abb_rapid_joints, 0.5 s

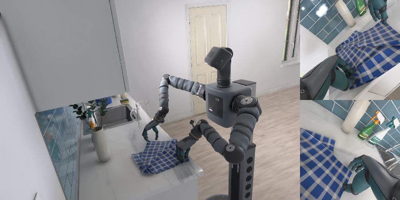R joints -60 133 35 120 -132 58 -69, 458 -228 37, 1 1 -100, 93 -38 1, 48, tips 15 16 124, 21 78 125, 4 78 125, -12 79 121, -28 81 109. L joints 64 32 -91 134 20 -94 88, 364 22 19, 10 -1 -100, -98 17 -10, 9, tips 15 -31 124, 21 -56 125, 4 -56 125, -13 -50 121, -27 -52 109. Torso joints 769. Camera 752 790 673, -29 -90 -32, -93 34 -13
T_ROB_R: MoveAbsJ [-59.5,133.2,35.5,119.9,-131.5,58.1,-69.1], vmax, fine, tool0;
T_ROB_R: g_MoveTo 47.8;
T_ROB_R: Set_thumb [15.2,15.5,124.3];
T_ROB_R: Set_index [20.9,78.5,125.3];
T_ROB_R: Set_middle [4.1,78.2,125.3];
T_ROB_R: Set_ring [-12.5,79.2,121.4];
T_ROB_R: Set_little [-27.7,81.2,109.3];
T_ROB_L: MoveAbsJ [63.8,32.2,-91.4,134.3,20.5,-94.4,87.8], vmax, fine, tool0;
T_ROB_L: g_MoveTo 9.5;
T_ROB_L: Set_thumb [15.4,-31.4,124.1];
T_ROB_L: Set_index [21.3,-55.7,124.9];
T_ROB_L: Set_middle [4.2,-56.0,125.4];
T_ROB_L: Set_ring [-12.9,-50.0,121.3];
T_ROB_L: Set_little [-27.1,-51.7,109.4];
Set_torso [768.7];

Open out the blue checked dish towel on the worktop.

T_ROB_R: MoveAbsJ [-63.0,136.4,38.2,119.6,-129.5,64.5,-60.5], vmax, fine, tool0;
T_ROB_R: g_MoveTo 47.6;
T_ROB_R: Set_thumb [15.2,15.7,124.6];
T_ROB_R: Set_index [20.8,77.9,125.4];
T_ROB_R: Set_middle [4.1,78.3,124.5];
T_ROB_R: Set_ring [-12.5,79.0,121.4];
T_ROB_R: Set_little [-27.5,81.6,108.9];
T_ROB_L: MoveAbsJ [63.6,32.2,-91.6,134.2,20.4,-94.2,87.8], vmax, fine, tool0;
T_ROB_L: g_MoveTo 8.6;
T_ROB_L: Set_thumb [15.2,-31.2,123.7];
T_ROB_L: Set_index [21.4,-55.5,124.9];
T_ROB_L: Set_middle [4.2,-55.2,125.2];
T_ROB_L: Set_ring [-12.8,-50.5,121.2];
T_ROB_L: Set_little [-27.5,-52.1,109.4];
